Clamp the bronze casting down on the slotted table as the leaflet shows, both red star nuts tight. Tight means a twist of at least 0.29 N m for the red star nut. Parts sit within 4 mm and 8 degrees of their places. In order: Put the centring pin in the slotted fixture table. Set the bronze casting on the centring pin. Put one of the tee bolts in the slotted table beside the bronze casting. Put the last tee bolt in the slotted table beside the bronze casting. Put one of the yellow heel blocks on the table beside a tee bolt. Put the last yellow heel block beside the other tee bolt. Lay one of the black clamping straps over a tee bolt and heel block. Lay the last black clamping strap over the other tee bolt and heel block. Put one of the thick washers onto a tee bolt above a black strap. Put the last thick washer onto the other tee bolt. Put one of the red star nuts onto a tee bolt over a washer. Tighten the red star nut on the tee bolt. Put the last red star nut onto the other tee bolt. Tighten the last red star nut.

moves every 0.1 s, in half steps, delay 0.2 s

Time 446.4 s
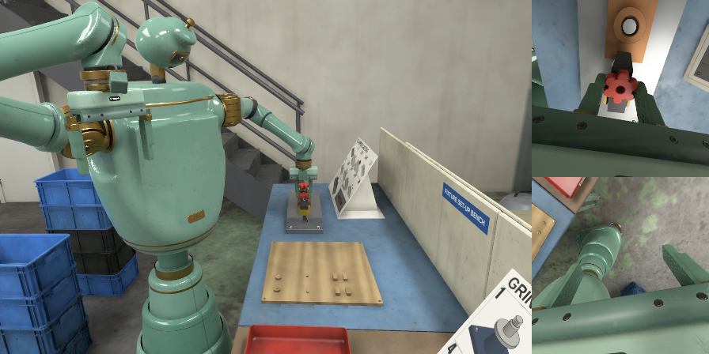C516 R433536403500600500435500424110e365500388 L535625596500600500598500481040e480533627

L499500502500594500500e496508500
L499500502499606502500e497506501
L498500499500608500500e498504499
L498500499500608500500e498502499
L498500499500608500500e500504500
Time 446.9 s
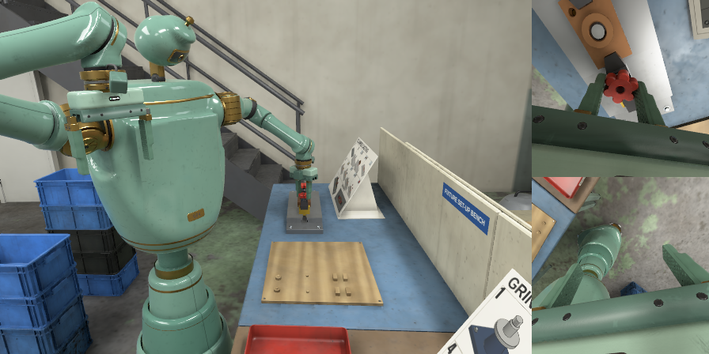C516 R433536403500600500435500424110e364499388 L535625597500600500565500424040e479534627

L498500499499608502500e500504500
L498500499501608503500e500504500
L497500501501608503500e500504500
L497500501499610502500e498504499
L497500501499608502500e500502500
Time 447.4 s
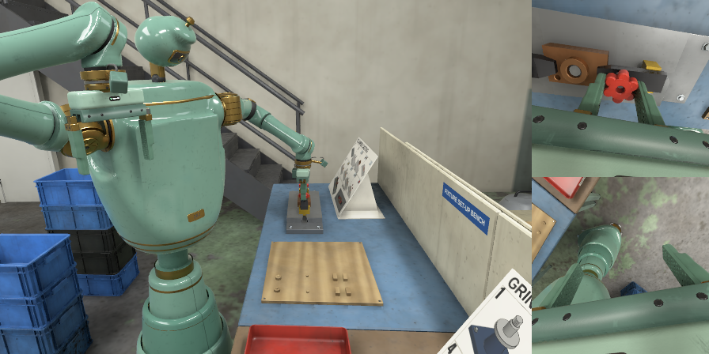C516 R433536403500600500435500424110e364500388 L535625597501600500472501404040e479535627

L497500501500608500500e500502500
L497500501502608501500e500502500
L497500501501608503500e500504500
L497500501501608503500e498504499
L497500501501610503500e500502500
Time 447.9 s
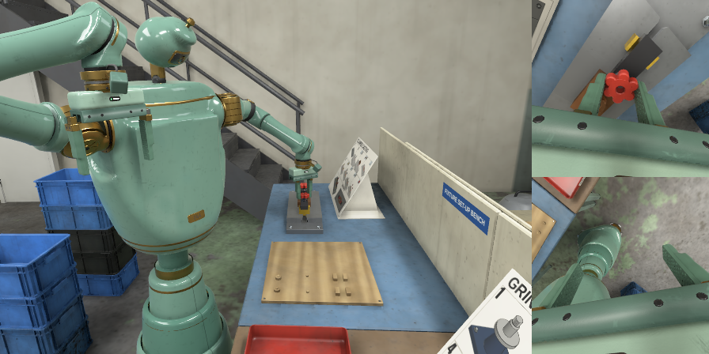C516 R433536403500600500435500424110e365500388 L535625596501600500404501472040e478536627

L497500501501610503500e503502499
L497502501501608503500e500504500
L496502500502608501500e500502500
L496502500502610501500e500500500
L497502503501610503500e500502500
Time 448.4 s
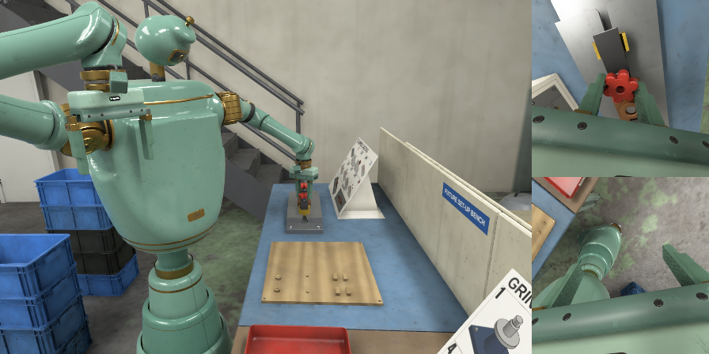C516 R433536403500600500435500424110e364500388 L535625596501600499424501565040e477537627

L497502503502606501500e500502500
L497502501502598501500e500502500
L497502501502586501500e500502500
L497502503502572501500e500502500
L497502503502558501500e500502500
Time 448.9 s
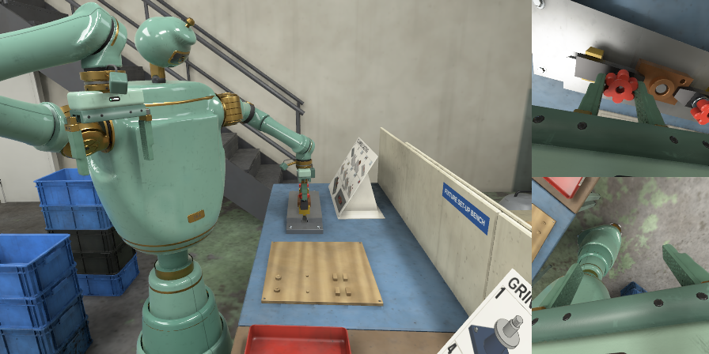C516 R433536403500600500435500424110e364500388 L535625596500600499510501599040e477538627

L497500503502538501500
L497500503500520500500
L497500503500514500500
L497500503502512501500
L497500503502512501500
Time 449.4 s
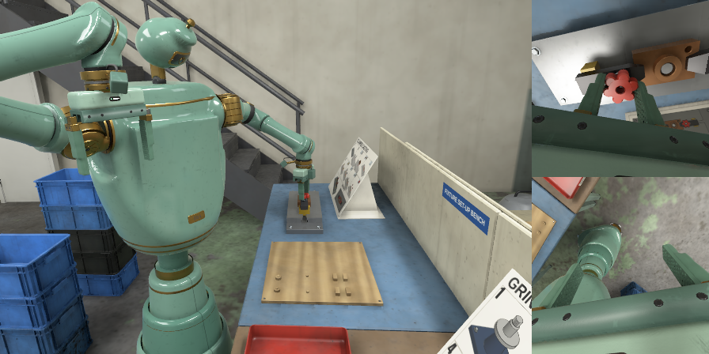C516 R433536403500600500435500424110e365500388 L535625596500600499551501586040e477538627

L497500503500512500500
hold
L497500503502506501500
L497500503502506501500
L497500503500506500500
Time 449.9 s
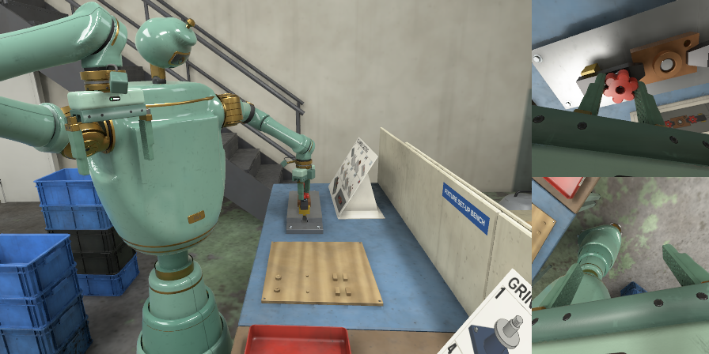C516 R433536403500600500435500424110e365500388 L535625596500600499558501582040e477538627

L497500503500506500500
L497500503502506501500
L497500503502506501500
hold
hold
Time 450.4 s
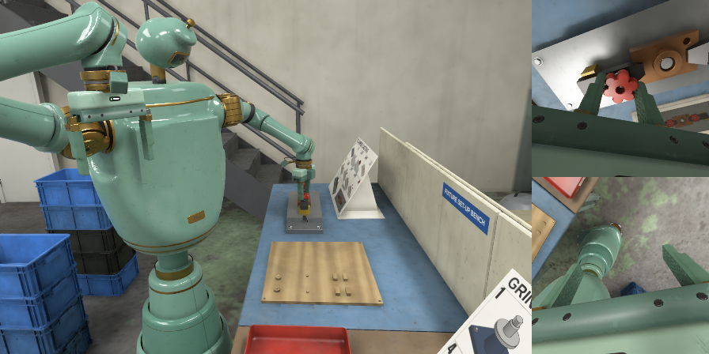C516 R433536403500600500435500424110e365500388 L535625596500600499560501580040e477538627

L500500500500500500500
hold
hold
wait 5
L500500500500500500540
L500500500500500500540
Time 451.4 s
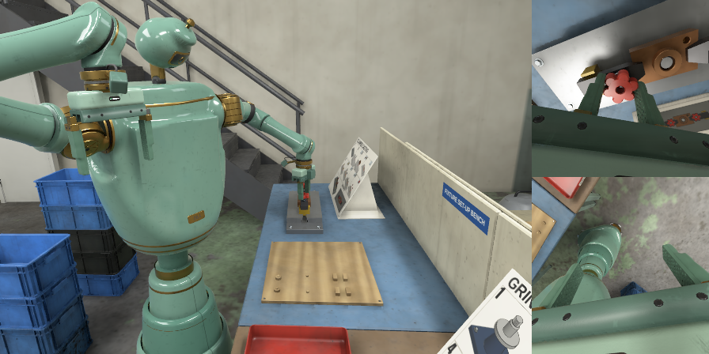C516 R433536403500600500435500424110e365500388 L535625596500600499561501579040e478538627

L500500500500500500540
L500498500500500500530
hold
hold
hold
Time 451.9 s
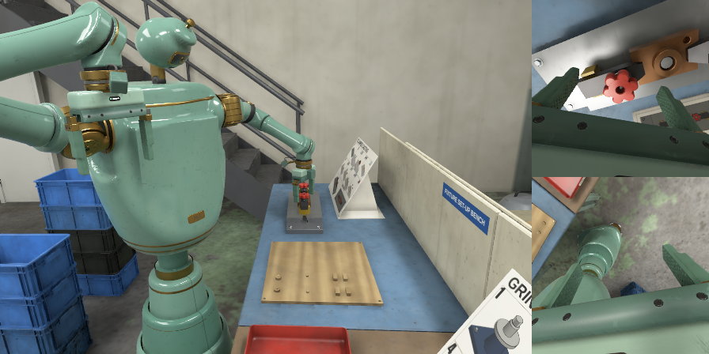C516 R433536403500600500435500424110e365500388 L535625596500600499561501579110e478538627

L499490502
L497474503500502500500
L496450500
L497428497e480476504
L487416490e473472506
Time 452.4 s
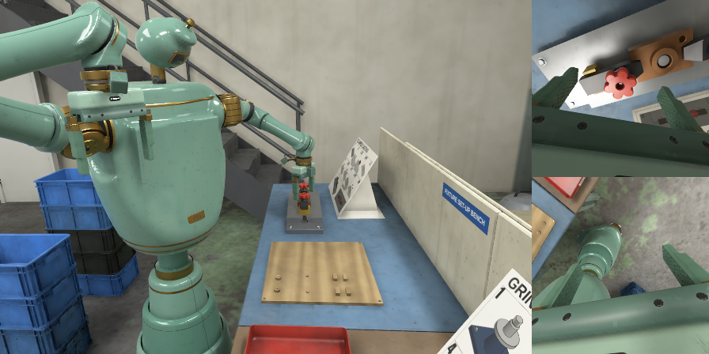C516 R433536403500600500435500424110e365500388 L534621597500600499562500579110e477536627

L470416480e467466505
L453422472e463460503
L441430465e458464501
L447442467e465468500
L460462476e476476500
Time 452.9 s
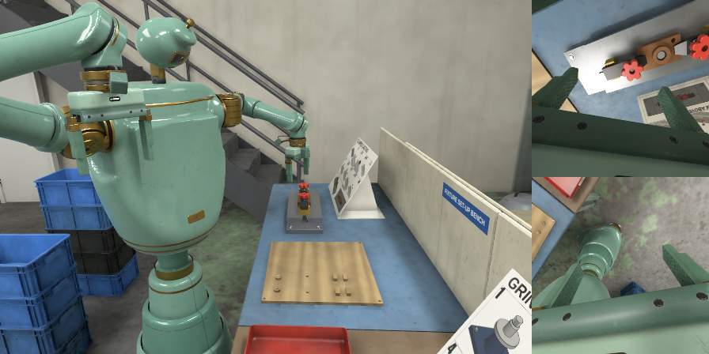C516 R433536403500600500435500424110e365500388 L527600592500600500562500579110e468528628

L478480486e489486500
L492492494
L498498499
hold
hold
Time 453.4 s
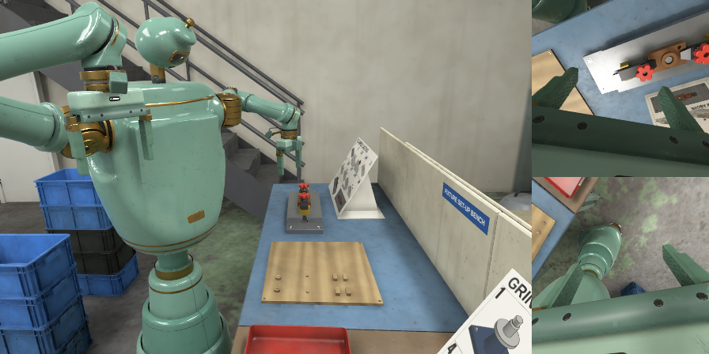C516 R433536403500600500435500424110e365500388 L520593587500600500562500579110e462523628

hold
hold
hold
hold
hold
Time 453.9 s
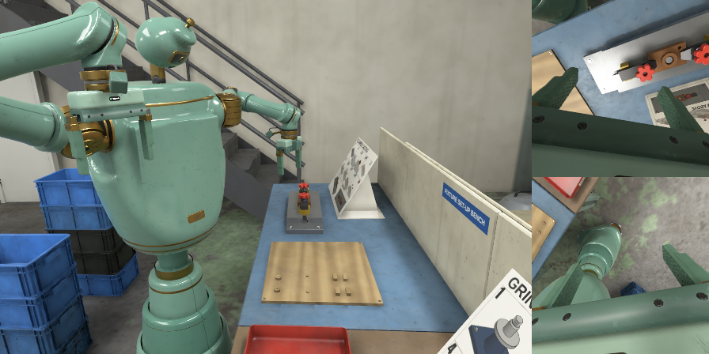C516 R433536403500600500435500424110e365500388 L520593587500600500562501579110e462523628

hold
hold
hold
hold
hold
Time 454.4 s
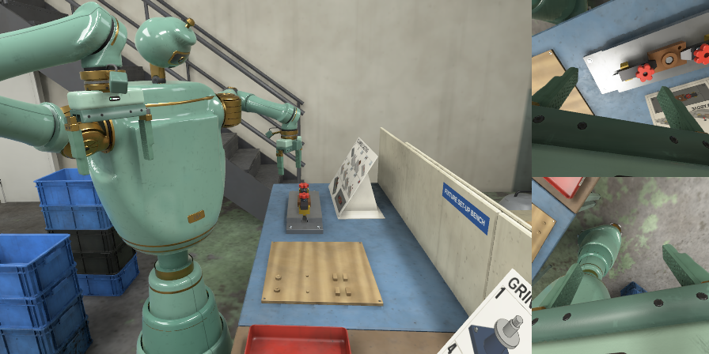C516 R433536403500600500435500424110e365500388 L520593587500600499562501579110e462523628

done
